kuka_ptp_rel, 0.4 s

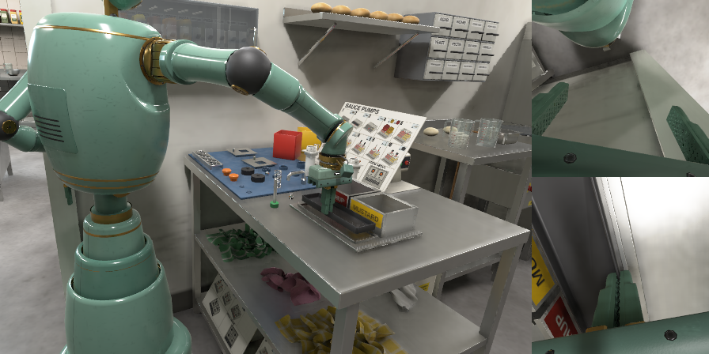R joints 90 111 -114 92 110 -71 -60, 196 -657 894, -1 -1 -100, -87 49 0, 2. L joints -50 -6 7 125 25 -81 45, 70 262 711, 1 2 -100, -53 85 1, 110. Torso joints 367. Base. Camera -650 -974 1271, 81 49 -32, 53 -84 5

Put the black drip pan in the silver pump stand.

R: PTP_REL {A1 -0.35, A2 -1.22, A3 -1.96, A4 -0.60, A5 -1.37, A6 2.61, A7 0.08}
R: GRIP(0.0)
